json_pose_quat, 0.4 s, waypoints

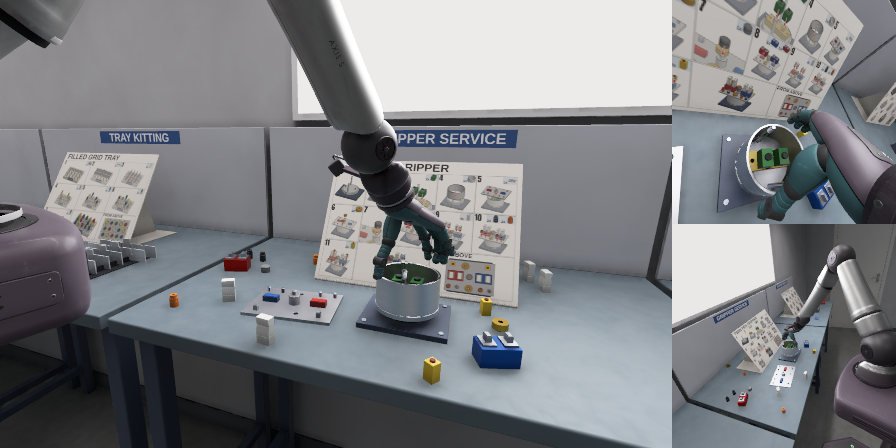R 573 -195 100, 2 3 -100, 97 -26 1, 96, tips 15 -21 118, 21 115 119, 4 116 120, -12 116 117, -28 113 96. Base. Camera 35 -445 311, 78 58 -23, 60 -80 1
{"arm": {"position": [0.573, -0.195, 0.100], "rotation": [0.004, -0.794, -0.608, -0.017], "gripper": 0.096, "thumb": [0.015, -0.021, 0.118], "index": [0.021, 0.115, 0.119], "middle": [0.004, 0.116, 0.120], "ring": [-0.012, 0.116, 0.117], "little": [-0.028, 0.113, 0.096]}, "base": [0.000, 0.000, 0.000]}

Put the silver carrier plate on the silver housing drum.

{"arm": {"position": [0.573, -0.195, 0.114], "rotation": [0.005, -0.794, -0.608, -0.016], "thumb": [0.016, -0.021, 0.118], "middle": [0.004, 0.116, 0.119]}}
